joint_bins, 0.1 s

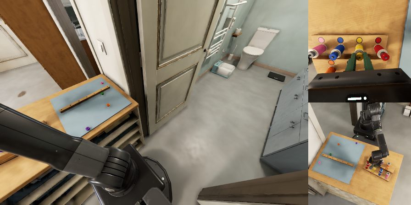R joints -35 43 63 0 75 38, 582 283 98, 0 0 -100, -5 -100 0, 19. Torso joints 396. Base. Head -45 48. Camera -113 -54 576, 47 -47 -74, -71 -71 0

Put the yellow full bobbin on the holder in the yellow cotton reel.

128 128 128 128 128 128 82 128 128 128 128 128 128
